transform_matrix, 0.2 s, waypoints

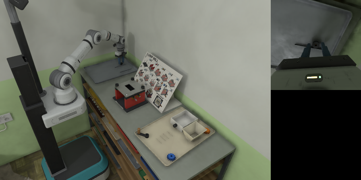R 699 306 31, 0 0 -100, 97 25 0, 37. Base. Camera -183 -1237 1018, 45 66 -60, 83 -56 0
matrix: -0.247 0.969 -0.002 0.699 0.969 0.247 -0.001 0.306 -0.001 -0.002 -1.000 0.031; gripper: 0.037
base: 0.000 0.000 0.000

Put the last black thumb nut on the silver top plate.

matrix: -0.253 0.967 -0.001 0.700 0.967 0.253 -0.001 0.306 0.000 -0.001 -1.000 0.023
